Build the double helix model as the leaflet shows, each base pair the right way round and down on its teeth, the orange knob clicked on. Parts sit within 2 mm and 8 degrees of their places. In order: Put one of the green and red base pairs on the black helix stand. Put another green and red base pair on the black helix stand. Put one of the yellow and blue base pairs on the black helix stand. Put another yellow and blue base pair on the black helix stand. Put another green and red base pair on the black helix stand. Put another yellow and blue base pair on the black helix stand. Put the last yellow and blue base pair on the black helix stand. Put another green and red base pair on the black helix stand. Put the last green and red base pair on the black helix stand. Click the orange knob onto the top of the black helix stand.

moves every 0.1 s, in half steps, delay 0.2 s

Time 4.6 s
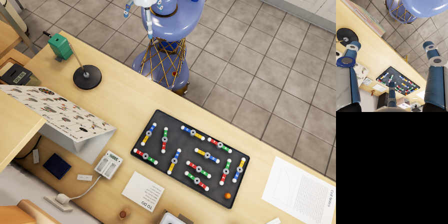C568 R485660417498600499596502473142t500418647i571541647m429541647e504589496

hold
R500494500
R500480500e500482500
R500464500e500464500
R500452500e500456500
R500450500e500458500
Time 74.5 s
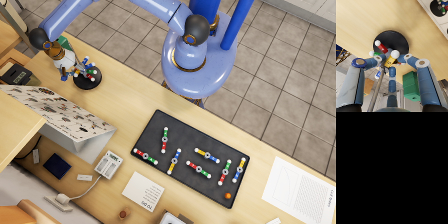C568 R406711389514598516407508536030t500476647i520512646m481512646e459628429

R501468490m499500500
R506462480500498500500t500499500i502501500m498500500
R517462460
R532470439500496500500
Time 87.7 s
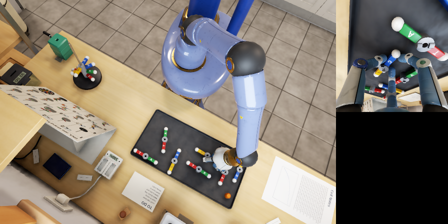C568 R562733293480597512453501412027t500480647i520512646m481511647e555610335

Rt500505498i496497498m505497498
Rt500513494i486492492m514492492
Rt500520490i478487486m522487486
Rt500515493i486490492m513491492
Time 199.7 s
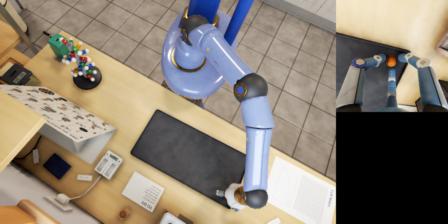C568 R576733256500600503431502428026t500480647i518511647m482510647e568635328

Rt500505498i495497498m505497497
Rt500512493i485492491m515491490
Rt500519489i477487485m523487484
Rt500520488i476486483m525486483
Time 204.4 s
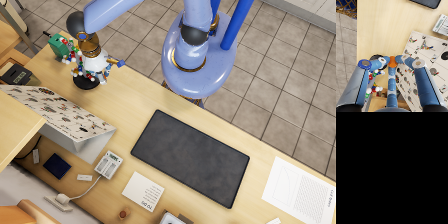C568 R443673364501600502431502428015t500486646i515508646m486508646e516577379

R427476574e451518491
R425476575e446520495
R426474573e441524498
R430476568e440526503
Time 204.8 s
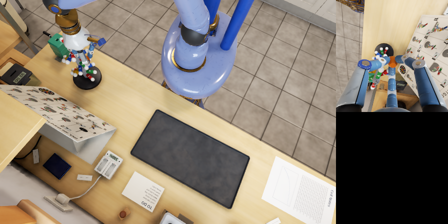C568 R427667379501600502431502428015t500486646i515508646m486508646e505581377

R435480562e442528507
R444488549e448526508
R455496537e457522507
R470502524
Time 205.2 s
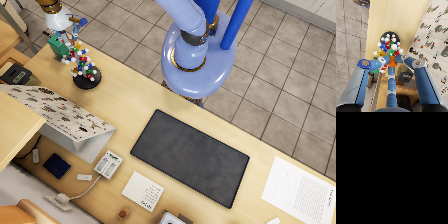C568 R413663393501600502431502428015t500486646i515508646m485508646e492588378

R484506513t500518490i472486480m528488482
R493506504
hold
hold
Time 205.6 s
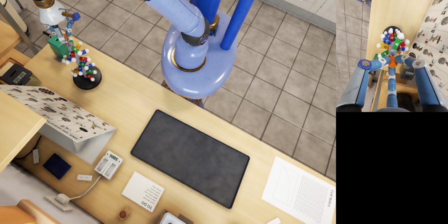C568 R409664396501600502431502428015t500486646i515508646m486508646e487590379

hold
hold
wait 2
R503502498498500501500
R506504498497500502500
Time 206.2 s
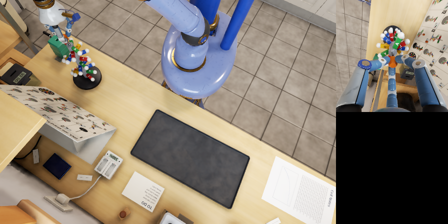C568 R409664396500600502431502428015t500486646i515508646m486508646e488590379

R506504498496500501500
R504506499496500501500i472487480
R502510499
R502510499
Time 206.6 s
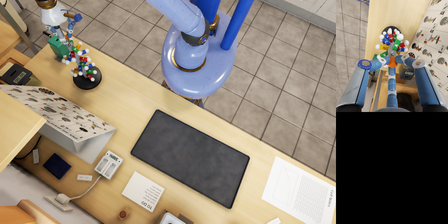C568 R410665396499600500431499428015t500487646i515508646m486508646e489589379

R502510499
R502508499
R499506498
R499506498
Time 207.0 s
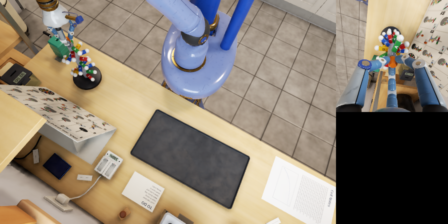C568 R410668395499600499431499428015t500487646i514508646m485508646e489589379

hold
hold
hold
hold
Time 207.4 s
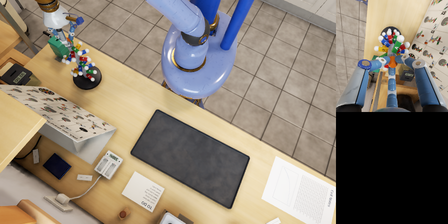C568 R410668395499600499431499428015t500486646i514508646m485508646e488589379

Rt500517491i471488480m529489482
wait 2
R499506498
R499510498
R499512498
R499512498
R501512497
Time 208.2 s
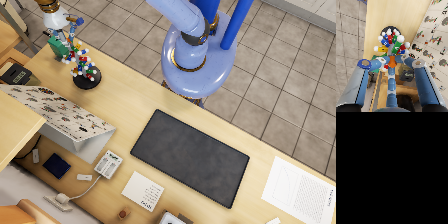C568 R410670395499600500431499428015t500486646i514508646m486508646e488589379

R501516497
R498514497
hold
R498510497
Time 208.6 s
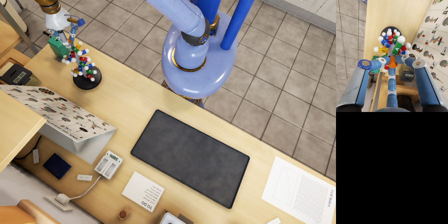C568 R410670396499600499431499428015t500486646i514508646m486508646e488589379

R498508497
R498504497
R499502498
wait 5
R499502498t500511495i477492486m523493487
Rt500507497i481494489m519496491
R499500498t500504498i485495492m515497493
R499498498t500503499i488496494m512498495
R499496498t500503499i490497496m510499496
R499494498t500503499i492498497m509499497
R499494498t500503499i493498497m507499497
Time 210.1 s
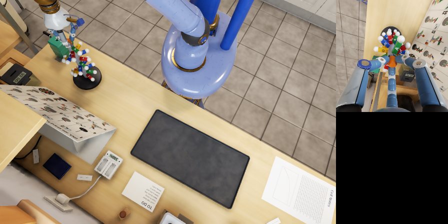C568 R410670395499600500431499428017t500484647i515508646m485508647e488589379

R499492498i494498497
Rt500503499i494498498m506499498
Ri495498498
Rm505499498
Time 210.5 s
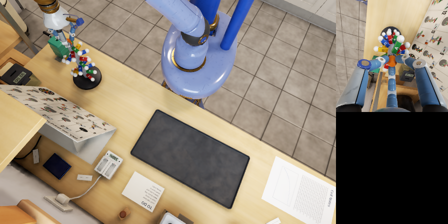C568 R410669395499600499431499428018t500483648i515509646m485508647e488589379

Ri496499498
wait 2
Rt500502499i498499499m502499499
Rt500499500i500499500m500499500
Ri501500500m499500500
Rt500499500i502501500m499501500
Rt500498500m498502500
Rt500497500i503502500m497502500
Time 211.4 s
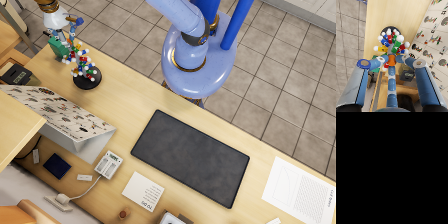C568 R410669395499600499431499428022t500481648i517509647m484509647e488589379

Rt500492499i507504500m493504499
Rt500489499i509506500m491505499
Rt500492499i506504500m493504500
hold
hold
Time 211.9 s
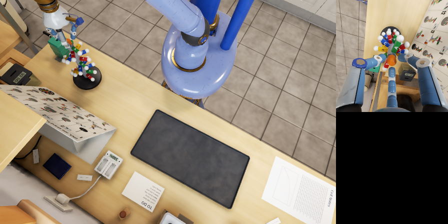C568 R410669395499600499431499428040t500472647i524514647m476514646e488589379

hold
R500496500
R500486500
R501470502
R502456503
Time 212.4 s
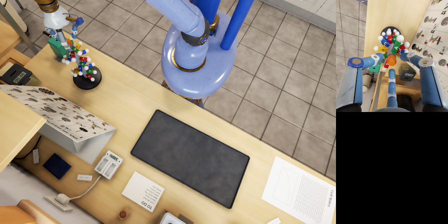C568 R410668395499600499431499428044t500470647i525515647m474515647e488589379

R513448498
R530450487
R552454478
R575462468
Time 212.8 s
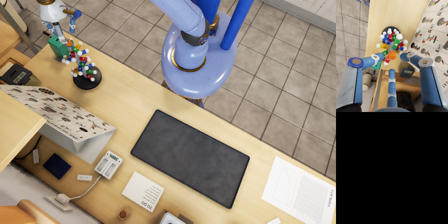C568 R412659395499600499431499428044t500470647i525515647m474515647e493586381

R584472464
R585482466
R577488471
R563492475
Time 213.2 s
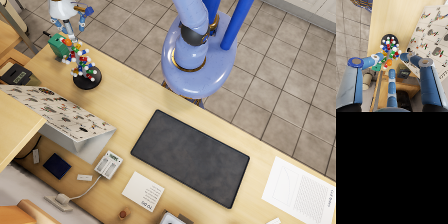C568 R427651388498600499431498428044t500470647i525515647m474515647e511577386

R544494483
R527498490
R513500494
hold
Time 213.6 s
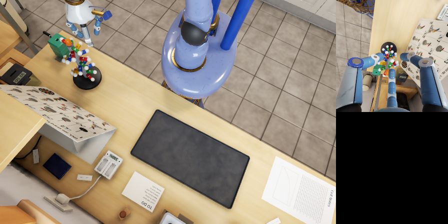C568 R439650384499600499431499428044t500470647i525515647m474515647e520573394

hold
hold
hold
hold
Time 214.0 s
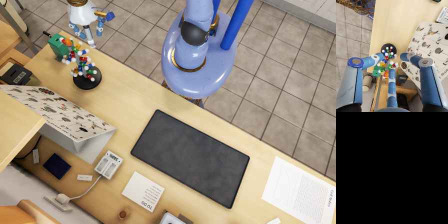C568 R440650383499600499431499428044t500470647i525515647m474515647e520573394

hold
hold
hold
hold
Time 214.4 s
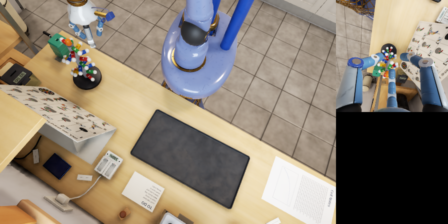C568 R440650383499600499431499428044t500470647i525515647m474515647e520573394

hold
hold
hold
hold
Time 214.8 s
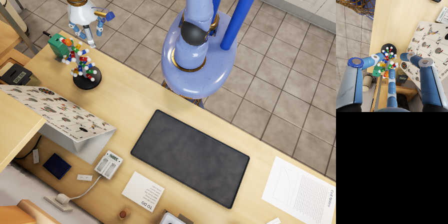C568 R440650383499600499431499428044t500470647i525515647m474515647e520573394

done
